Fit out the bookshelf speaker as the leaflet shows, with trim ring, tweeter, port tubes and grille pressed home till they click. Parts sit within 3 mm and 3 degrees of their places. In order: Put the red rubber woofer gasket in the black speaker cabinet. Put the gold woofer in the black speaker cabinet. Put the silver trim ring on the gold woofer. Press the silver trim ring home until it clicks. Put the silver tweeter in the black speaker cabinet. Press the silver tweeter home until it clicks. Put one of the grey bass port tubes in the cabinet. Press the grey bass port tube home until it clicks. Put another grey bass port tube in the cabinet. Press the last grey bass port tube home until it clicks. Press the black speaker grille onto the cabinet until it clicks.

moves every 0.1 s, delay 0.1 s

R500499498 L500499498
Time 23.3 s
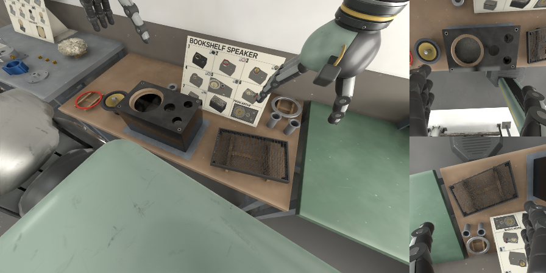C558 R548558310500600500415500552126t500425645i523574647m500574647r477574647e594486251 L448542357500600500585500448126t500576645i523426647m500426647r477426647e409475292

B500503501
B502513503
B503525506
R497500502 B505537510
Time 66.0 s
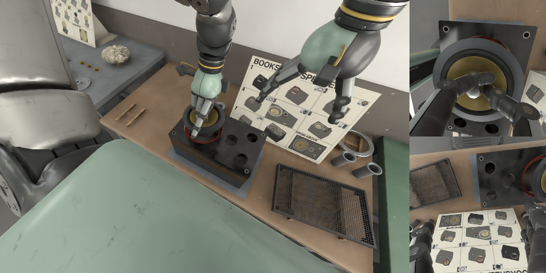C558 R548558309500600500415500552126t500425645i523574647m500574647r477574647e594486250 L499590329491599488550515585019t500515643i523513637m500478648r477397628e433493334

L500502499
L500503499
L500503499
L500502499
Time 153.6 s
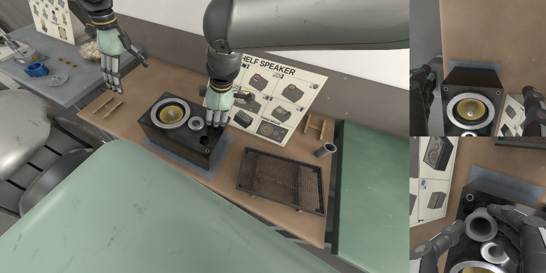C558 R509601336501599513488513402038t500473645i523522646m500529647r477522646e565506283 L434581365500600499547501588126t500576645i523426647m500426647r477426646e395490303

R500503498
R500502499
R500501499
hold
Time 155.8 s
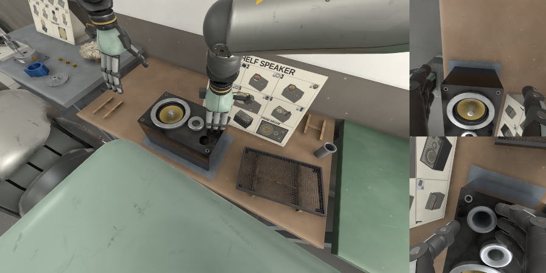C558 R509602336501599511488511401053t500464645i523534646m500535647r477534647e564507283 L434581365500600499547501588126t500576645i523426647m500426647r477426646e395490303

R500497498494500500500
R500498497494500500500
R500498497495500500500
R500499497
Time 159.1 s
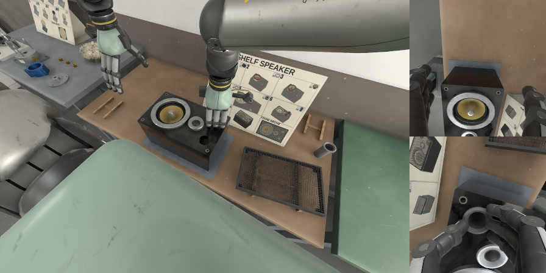C558 R508603335500600500488500401024t500478645i523521646m500520646r477521647e560509285 L434581365500600499547501588126t500576645i523426647m500426647r477426646e395490303

R501506499m500502502
hold
R501507500
R501508500m500503503
R500509500
R500510500
R500511500m500503504
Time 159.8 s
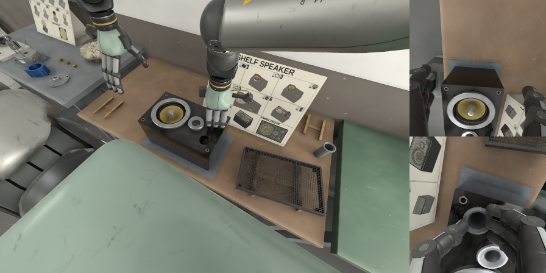C558 R508603336500600500488500401024t500478645i523521646m500520645r477521647e560509286 L434581366500600499547501588126t500576645i523426647m500426647r477426646e395491304

R500512500
R500500500500500500500
Rt500499500m500504504
Rm500504503
hold
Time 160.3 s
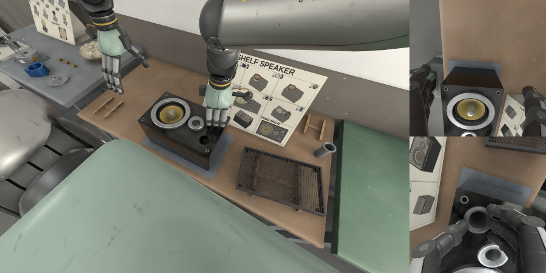C558 R509603336500600499488499401026t500478645i523521646m500521647r477521647e559508285 L434581366500600499547502588126t500576645i523426647m500426647r477426646e395490304

hold
hold
R500500499t500499500i500502500m500506501r500502500
R500497499t500495500i500505501m500510501r500505500
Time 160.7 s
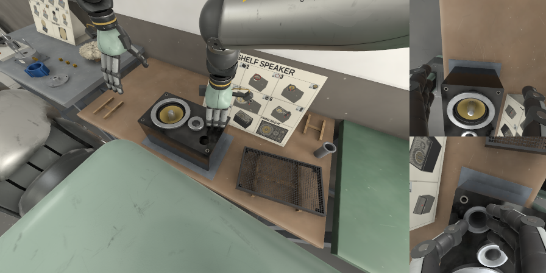C558 R508603336500600499488499401025t500477645i523521646m500520648r477521647e560508285 L434581365500600499547501588126t500576645i523426647m500426647r477426646e395490303

R500492498t500492500i500509500m500515500r500509500
R502486498t500489500i500511500m500514499r500511500
R506483496501500500500t500488500i500512500m500510498r500512500
R511485494t500488500i500511500m500507498r500511500
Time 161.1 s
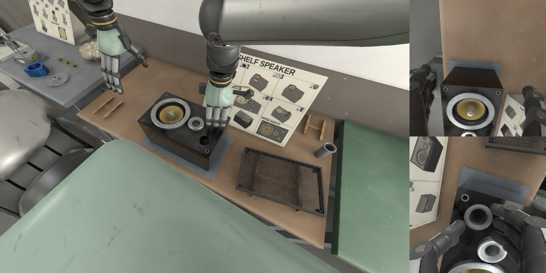C558 R509599335500600500488500401047t500469645i523530647m500534648r477530647e561505283 L434581365500600499547501588126t500576645i523426647m500426647r477426646e395490303

R520490492500501500500
R529495490500502500500
R537500487500503500500
R541502486500504500500
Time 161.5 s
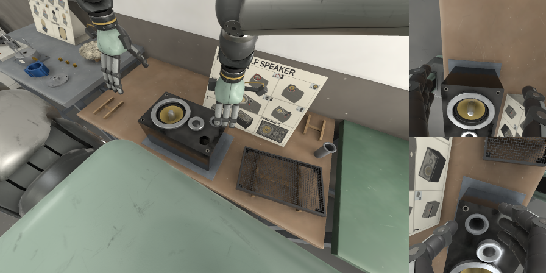C558 R517595333500600500487500401061t500460645i523538647m500539646r477538647e568503280 L434581365500600499547501588126t500576645i523426647m500426647r477426646e395490303

R543500486500504500500
R543498487500503500500
R543500489500503500500e529497483
R543502491500504499500
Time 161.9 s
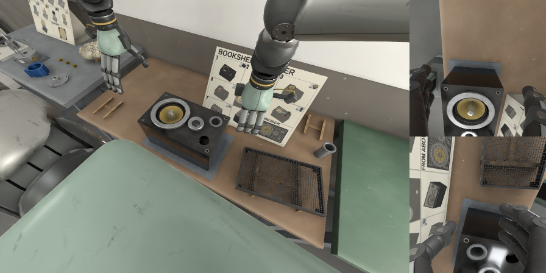C558 R537595327500600501481501402062t500460645i523539647m500539646r477539647e588502272 L434581365500600499547501588126t500576645i523426647m500426647r477426646e395490303

R543503494500504499500
R544505496500504500500
R544505496500504500500
R543505496500504500500
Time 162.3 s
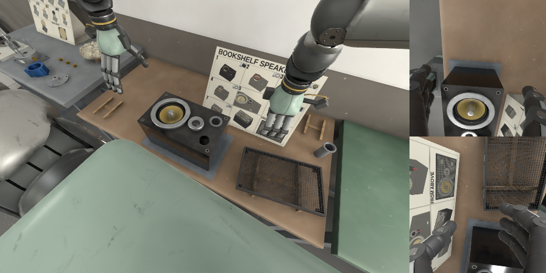C558 R554597325500600501475501403062t500459645i523539647m500539646r477539647e597503266 L434581365500600499547501588126t500576645i523426647m500426647r477426646e395490303

R543505496500504500500
R545505495500504500500
R544505495500504499500e516503486
R543506495500504499500e514502487
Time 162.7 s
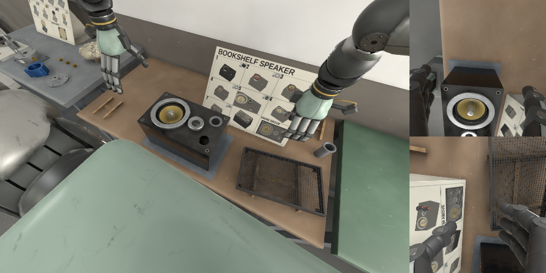C558 R573600324500600500470500405062t500459645i523539647m500539646r477539647e606505260 L434581365500600499547501588126t500576645i523426647m500426647r477426646e395490303

R542505495501503500500
R543505495501503500500
R543506494500504500500
R543507494500504500500
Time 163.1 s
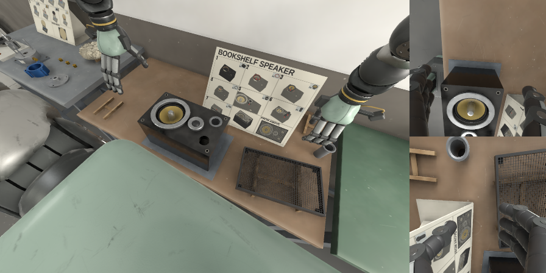C558 R592602322500600501465501406062t500459645i523539647m500539646r477539647e613507253 L434581365500600499547501588126t500576645i523426647m500426647r477426646e395491303

R544508494500504499500
R543509495500504499500
R537510496500503500500
R530512497501502500500
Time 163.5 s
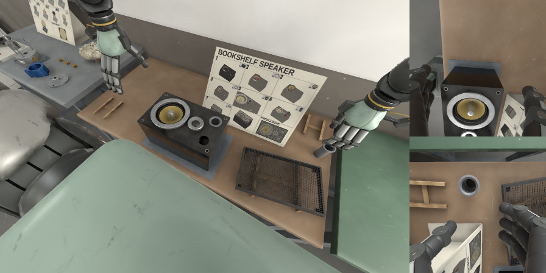C558 R613607320500600500458501409062t500459645i523539647m500539646r477539647e619512248 L433581365500600499547501588126t500576645i523426647m500426647r477426646e395491303

R519516498
R510520498500501499500e506517503
R505519499
R502516499
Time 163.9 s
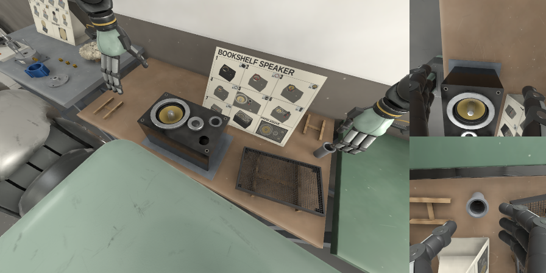C558 R620613320500600501457501410062t500459645i523539647m500539646r477539647e621516248 L433581365500600499547501588126t500576645i523426647m500426647r477426646e394491303

R500510499
R500505499
R500502499
hold
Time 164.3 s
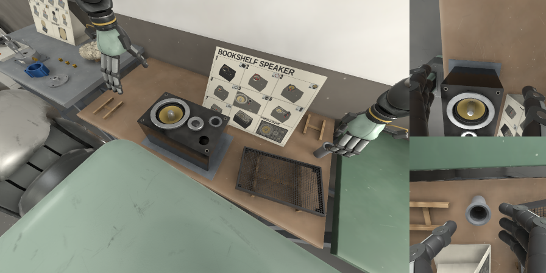C558 R620618320501600501457501410062t500459645i523539647m500539646r477539647e622519249 L433581365500600499547501588126t500576645i523426647m500426647r477426646e394491303

hold
hold
R500501499
R500503499
R500505500
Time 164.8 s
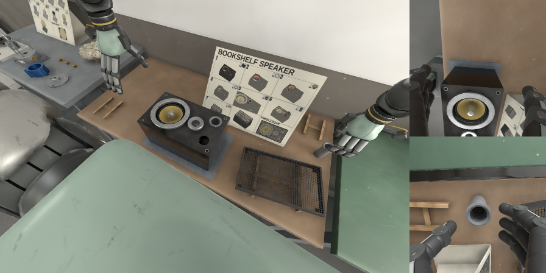C558 R620619320501600501457501410062t500459645i523539647m500539646r477539647e622520249 L433581365500600499547501588126t500576645i523426647m500426647r477426646e395491303

R500505500
R500505499
R500505499
R500505499500499501500
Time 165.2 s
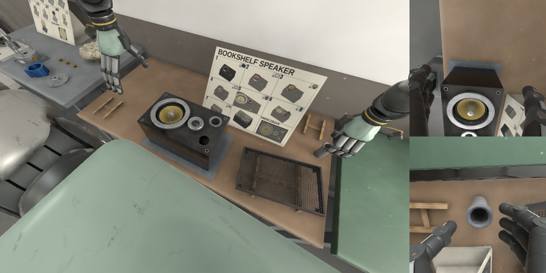C558 R620621320501600501457501410062t500459645i523539647m500539646r477539647e622521250 L433581365500600499547501588126t500576645i523426647m500426647r477426646e395491303

R500504499
R499504499
R499505499
R500505499
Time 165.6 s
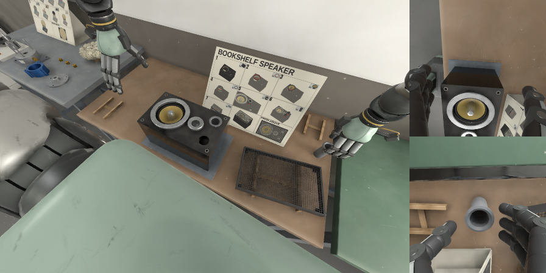C558 R620624321500600501458501409062t500459645i523539647m500539646r477539647e622522251 L433581365500600499547501588126t500576645i523426647m500426647r477426646e395491303

R501505499
R501505499499500500500
R500503499e500507504
R500501499
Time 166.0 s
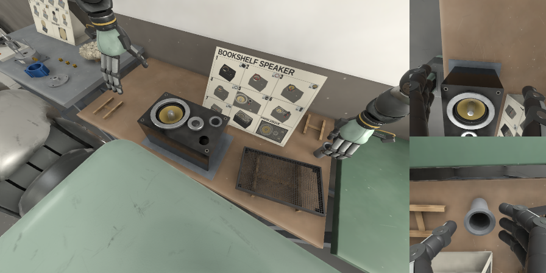C558 R620626321500600500458500409062t500459645i523539647m500539646r477539647e622524252 L433581365500600499547501588126t500576645i523426647m500426647r477426646e394491303

hold
hold
Rt500501500i500499500m500499500r500499500
R500499498t500504500i500496500m500496500r500496500
R501500498t500508500i500492500m500492500r500492500
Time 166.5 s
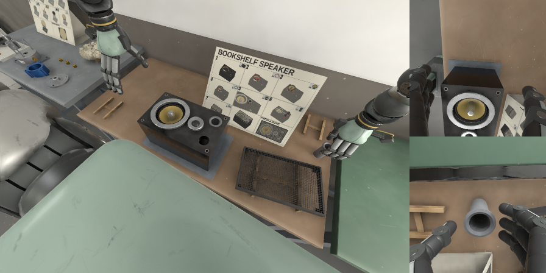C558 R620627321500600500458500409062t500460645i523539647m500539646r477538647e622525252 L433581365500600499547501588126t500576645i523426647m500426647r477426646e394491303

Rt500511500i500490500m500490500r500490500
Rt500512500i500488500m500488500r500488500
Rt500503500i500499500m500499500r500499500
Rt500506498i500498499m500497499r500498499
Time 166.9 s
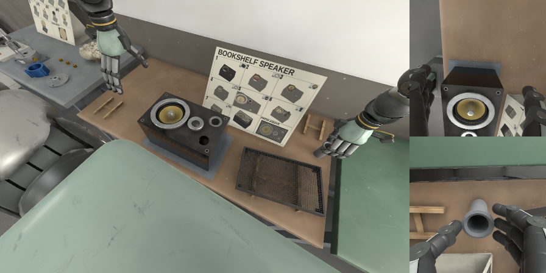C558 R621627321500600500458500409044t500469645i523527647m500531647r477527647e622525252 L433581365500600499547501588126t500576645i523426647m500426647r477426646e394491303

Rt500509497i500498499m500494499r500498499
Rt500511497i500495499m500492499r500495499
Rt500511497i500495499m500490498r500494499
Rt500509498i500496499m500488498
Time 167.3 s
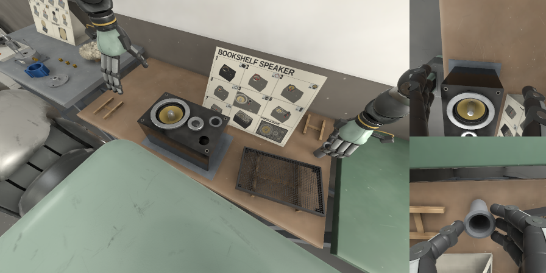C558 R621627321500600500458500409043t500472644i523526646m500533647r477525646e622525252 L433581365500600499547501588126t500576645i523426647m500426647r477426646e394491303

R500500498t500509498i500496499m500486497r500496499
Ri500497500
Rt500510498
hold
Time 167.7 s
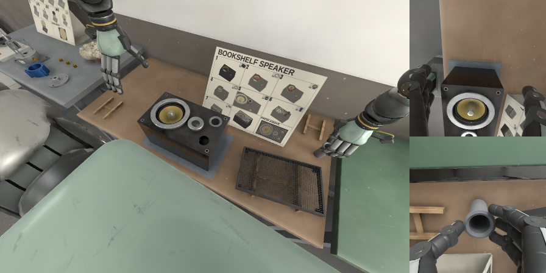C558 R621627320500600500458500409042t500472644i523523646m500532647r477523645e622525252 L433581365500600499547501588126t500576645i523426647m500426647r477426646e394491303

hold
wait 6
R499495499
R499490500
R500487500
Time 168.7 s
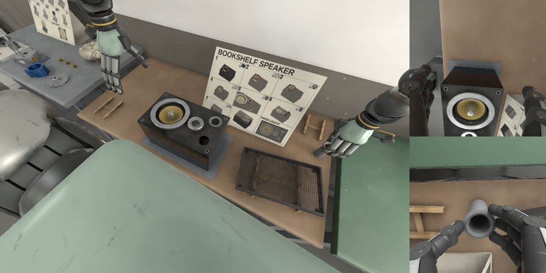C558 R620626320500600500458500409042t500472644i523523646m500532647r477523645e622525252 L433581365500600499547501588126t500576645i523426647m500426647r477426646e394491303

R500486500
R500487500
R501489499
R501493499
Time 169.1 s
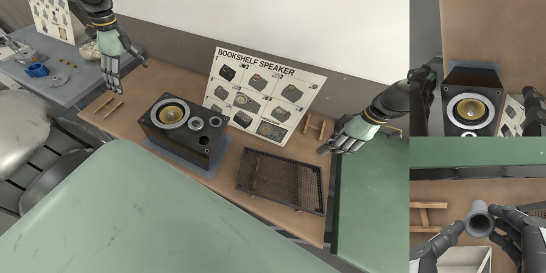C558 R620621321500600500458500409042t500472644i523523646m500532647r477523645e622522251 L433581365500600499547501588126t500576645i523426647m500426647r477426646e394491303

hold
hold
R500498498
R500496497
R499492497
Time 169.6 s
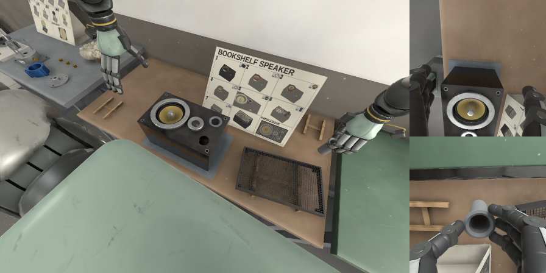C558 R620619321500600500458500409042t500472644i523523646m500532647r477523645e622521251 L433581365500600499547501588126t500576645i523426647m500426647r477426646e394491303

R498489497
R498484496
R498481495
R494478493
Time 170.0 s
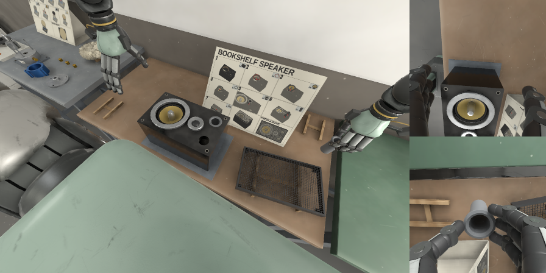C558 R620613319500600500458500409042t500472644i523523646m500532647r477523645e622518248 L433581365500600499547501588126t500576645i523426647m500426647r477426646e394491303

R490476492
R481478491
R473480489e496486494
R468481489e493483496
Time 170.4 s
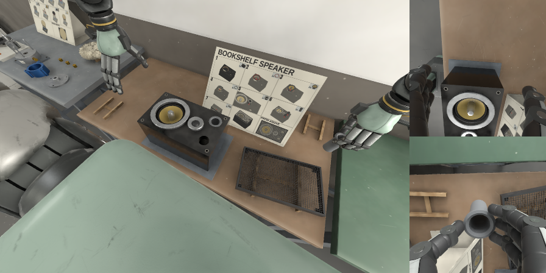C558 R613604317500600500458500409042t500472644i523523646m500532647r477523645e621514245 L433581365500600499547501588126t500576645i523426647m500426647r477426646e394491303

R466480491e489479498
R464480490e490481498
R464480488e491484498
R465480489e488481498
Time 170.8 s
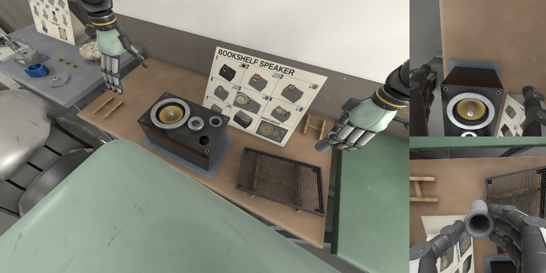C558 R598596312500600500458500409042t500472644i523523646m500532647r477523645e618506243 L433581365500600499547501588126t500576645i523426647m500426647r477426646e395491303

R465479490e485479499
R465479490
R464481490
R463486494
